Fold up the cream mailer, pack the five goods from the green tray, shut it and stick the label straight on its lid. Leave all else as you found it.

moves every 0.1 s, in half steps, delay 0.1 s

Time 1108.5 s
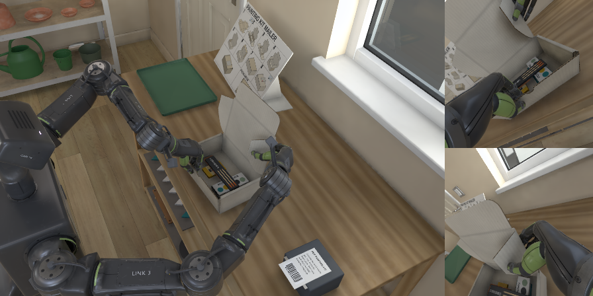C546 R532721466455547576588508547038t515507624i521558625m504562625r488556622l473561609e487711358 L476748469508600504412509453000t516461624i521450625m505450624r488451621l473452609e403693516

Ri500495500m500496500l500495500
Ri500494500m500496500r500498499l500495500
Ri500499499m500496500
Ri500500499m500496500
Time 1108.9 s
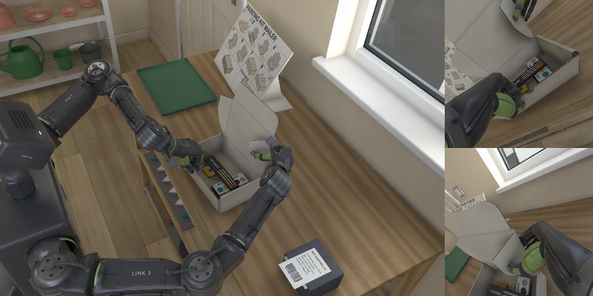C546 R532721466455547576588508547034t514506624i521554626m504557625r488552622l473554609e487711358 L476748469508600504412509453000t516461624i521450625m505450624r488451621l473452609e403693516

Rm500495500
Rm500495500
Rt501517499i499496499m500500499l500498500
hold
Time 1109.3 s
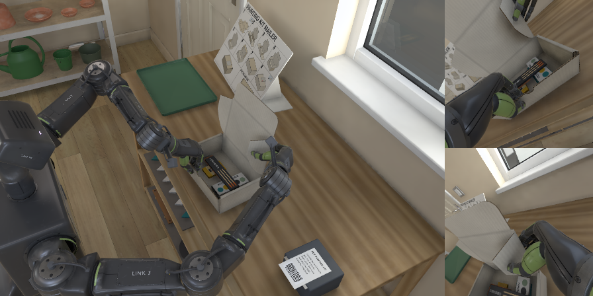C546 R532721466455547576588508547030t514508624i521554625m504553625r488552621l473553609e487711358 L476748469508600504412509453000t516461624i521450625m505450624r488451621l473452609e403693516

Rt501518499i500494499m500498499l500497500
Rt501512500i500491498l500497500
Rt501511499i500490497m500496500
Rt500512498i499489496m500495499r500499500
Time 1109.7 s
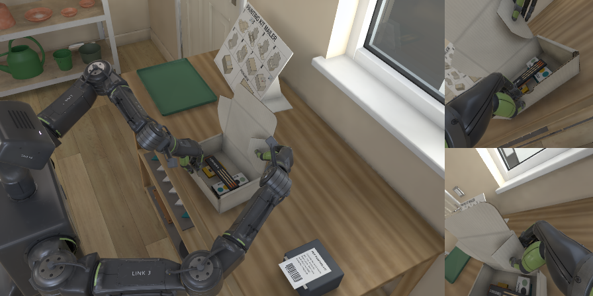C546 R532721466455547576588508547015t515520624i521549625m504551625r488552621l473550609e487711358 L476748469508600504412509453000t516461624i521450625m505450624r488451621l473452609e403693516

Rt500513498i499490496m500495499
R503500501t501513498i498490496m500495499
R506502500t501513497i498491496m501496499r500499499
Rt501515497i499491496m501495499
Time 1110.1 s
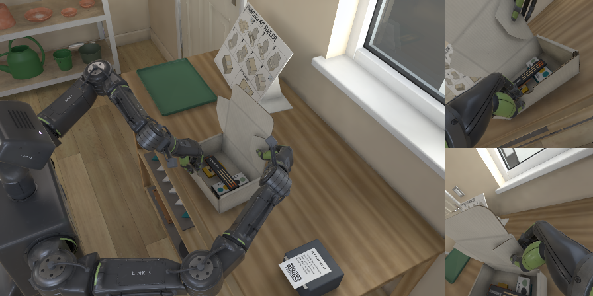C546 R532721467455547576588508547003t515527624i519544623m504546624r488551621l473549609e487711358 L476748469508600504412509453000t516461624i521450625m505450624r488451621l473452609e403693516

R504502499t501515497i500491496
Rt501516496m500496498
Rt500519495m500496498
Rt500520494i497490495m500495497
Rt501521494i498489495
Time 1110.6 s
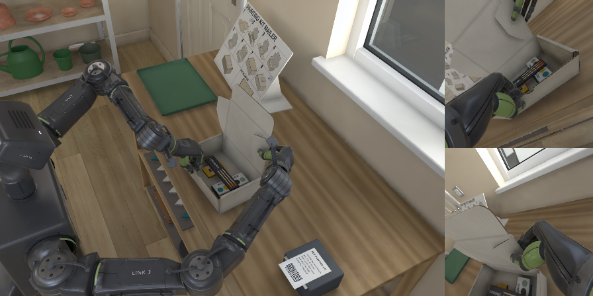C546 R532721466455547576588508547002t515528624i521544624m504545624r488550620l473549609e487711359 L476748469508600504412509453000t516461624i521450625m505450624r488451621l473452609e403693516

Rt501522493
Rt501523493i497488494m502494497
Rt501524492m502494496r500499500
Rt501525492i499487494m501493496
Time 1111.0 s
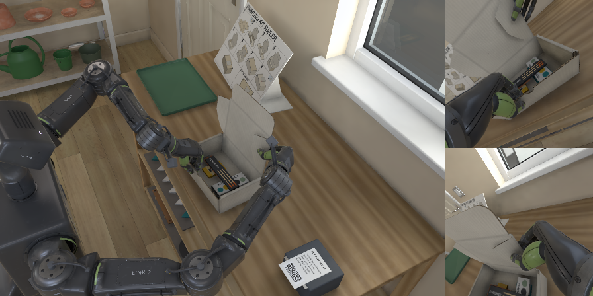C546 R532721466455547576588508547001t515528624i521544623m506544624r488550620l473549609e487711359 L476748469508600504412509453000t516461624i521450625m505450624r488451621l473452609e403693516

Rt501526491i498487493
Rt502527490m499493495r500499500
Rt502528490i498486493m498492495
R504502499t501517495i499491496m499494497
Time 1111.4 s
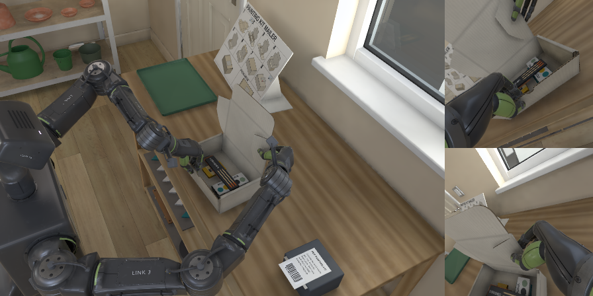C546 R532721466455547576588508547001t515529624i521544624m505545624r488549620l473549609e487711359 L476748469508600504412509453000t516461624i521450625m505450624r488451621l473452609e403693516

R509500497t500502500i499498499m501498499
R516500490t500498500i500501500m501501500r500502500l500502500
R523500480t500496500i501503501m501504500r500505500l500504500
R529498467t499494499i501511502m503512501r500513501l500509500
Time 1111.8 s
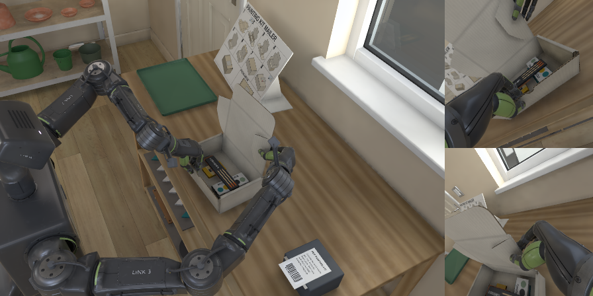C546 R534721465455547576588508547004t516525625i520544623m506545624r488550620l473550609e487711359 L476748469508600503412509453000t516461624i521450625m505450624r488451621l473452609e403693516

R535498452t500489499i501528502m502519501r500516501l499519501
R536494437t500491499i501525501m499522503l499516500
R533488417497500497500t500498500i500515501m497510500r500510500l500510500e499490458
R511484412489498491500t500506500i500507500m497506499r500506500l500507499
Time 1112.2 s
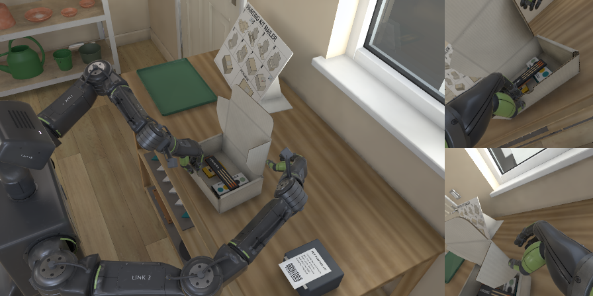C546 R542720451455548576588508547039t515514624i521568625m507568627r488566621l472568610e487712353 L476748469508600504412509453000t516461624i521450625m505450624r488451621l473452609e403693516

R461490427472494480500t500509501m497502499
R418500445461492471500
R399502452456492468500l500501500
R397504452456494468500t500502500e468444431
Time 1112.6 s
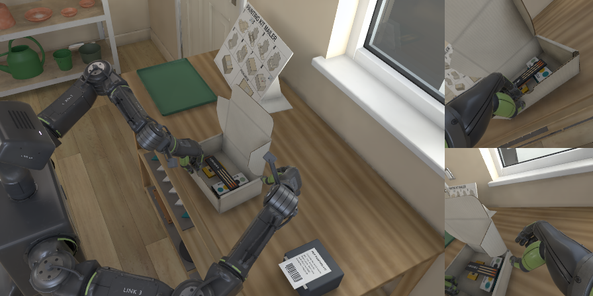C546 R528720436464573558587503549032t515523625i521570625m504570625r488570621l472573609e483703334 L476748469508600504412509453000t516461624i521450625m505450624r488451621l473452609e403693516

R397502457456492468500
R413502466461492473500
R452502482478496486500
hold
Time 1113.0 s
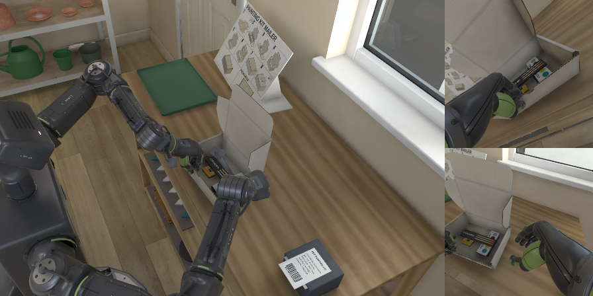C546 R511721427478590537585499552031t515524625i521570625m504570625r488570621l472573609e478696326 L476748469508600504412509453000t516461623i521450625m505450624r488451621l473452609e403693516

hold
R501500504498498501500
R501500504
R503500503500500500500
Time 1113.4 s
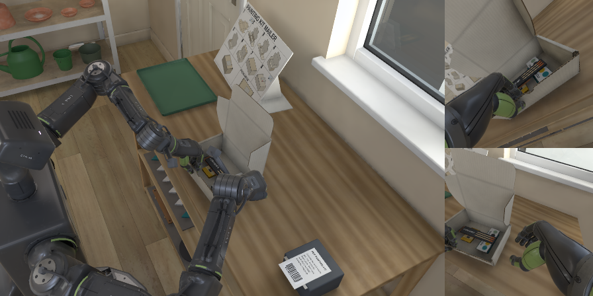C546 R511721427478591536585500553031t515524625i521570625m504570625r488570621l472573609e478695326 L476748469508600504412509453000t516461624i521450625m505450624r488451621l473452609e403693516

L501500502500500500500
hold
hold
L497502499
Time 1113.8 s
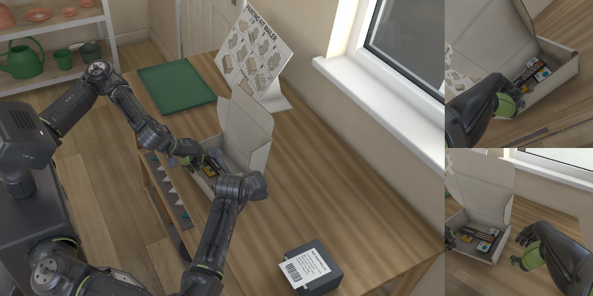C546 R512721427477591536585500553031t515524625i521570625m504570625r488570621l472573609e478695326 L477747469508600504412509453000t516461624i521449625m505450624r488451621l473452609e402693516

hold
L498498501
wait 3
Lt503467484i498519491m500508496
Lt501484494i499509496m500504498r500502499
Lt500501500i500499500m500499500r500499500l500499500
Lt500503500i501498500m500497500r500497500l500498500
Lt500504500i500496500m500495500r500495500l500496500
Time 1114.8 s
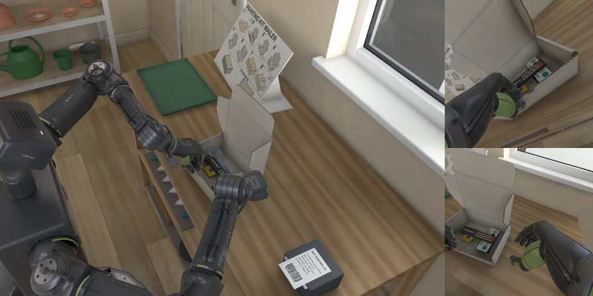C546 R512721427477591536585500553031t515524625i521570625m504570625r488570621l472573609e478695326 L477747469508600504412509453000t516463624i521448626m504449624r488450622l473451609e402692516

Lt500512500i500485500m500489500r500488500l499480501
Lt500525500i500474499m500478501r500477501l499472501
Lt499521500i500480500m500481501r500474500l500473500
Lt499513500i500485500m500483501
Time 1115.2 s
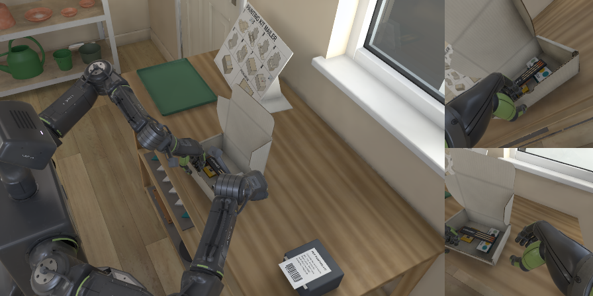C546 R512721428477591536585500553031t515524625i521570625m504570625r488570621l472573609e478695326 L476747469508600504412509453023t516474624i521435626m504438624r488438622l472434611e403693516

Lm500491500l501492499
hold
hold
Lm500499500
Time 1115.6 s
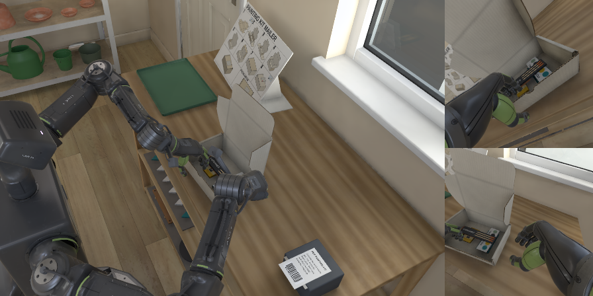C546 R512721427477591536585500553031t515524625i521570625m504570625r488570621l472573609e478695326 L476747469508600504412509453052t515487624i522420626m504420625r488419622l473417609e403692516

R491496503 L496508499
R483496506 L495520497499500503500
R473498515497500497500 L495516497
R466502524494500496500 L496502501
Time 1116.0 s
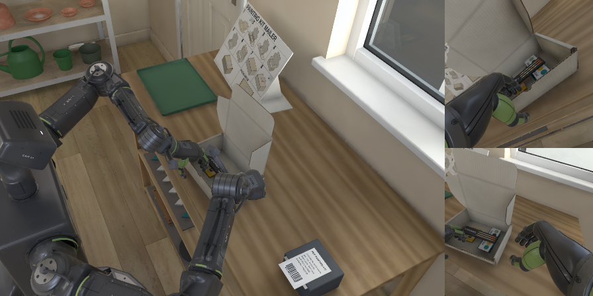C546 R509721429478591535585500553031t515524625i521570625m504570625r488570621l472573609e478695327 L476750469507600503412507453052t515487624i522420626m504420625r488419622l473417609e403694516

R454510539489500491500 L498492501
R444518553482500485500 L498488501501500497500
R433524569476502479500e511454583 L498488501
R424530581470502474500e507442614 L498490501
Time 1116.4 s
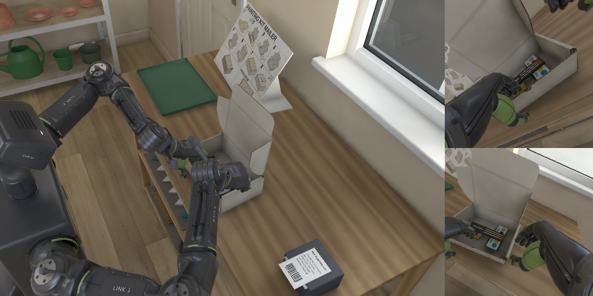C546 R498726439488596524585498552031t515524625i521570625m504570625r488570621l472573609e480688338 L476749469508600504412509453052t515487624i522420626m504420625r488419622l473417609e403693516

R429538577470500474500 L498490501
R443546563476500479500 L498488501
R463552542484500484500 L496464501499500498500
R480554523491500492500 L495432504
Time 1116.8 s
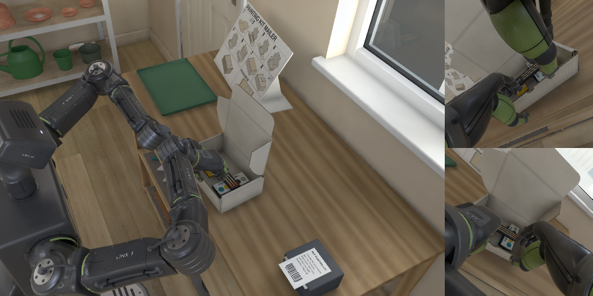C546 R486736453504600506585493553031t515524625i521570625m504570625r488570621l472573609e480682361 L476745469508600504412509453052t515487624i522420626m504420625r488419622l473417609e402692516

R489554510497500497500e504514530 L481418525489496491500e449474524
R494552500 L462422557475488481500e405498557
R494534500 L449438587463484472500e371530575
R496512501500500500500 L448460602456482468500e353552571
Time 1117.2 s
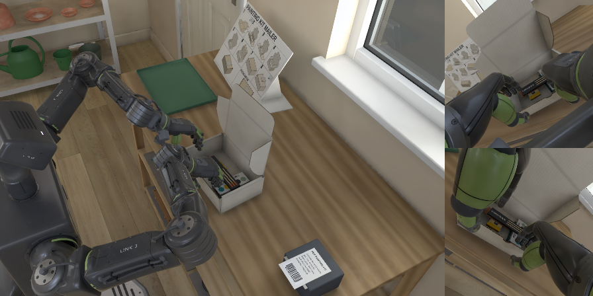C546 R485746454506600504585493553031t515524625i521570625m504570625r488570621l472573609e481685365 L470729480521597488417512445052t515487624i522420626m504420625r488419622l473417609e384691526

L453476611452482465500e343566555
L461484616452480463500
L475490620452480463500
L491498623452480465500
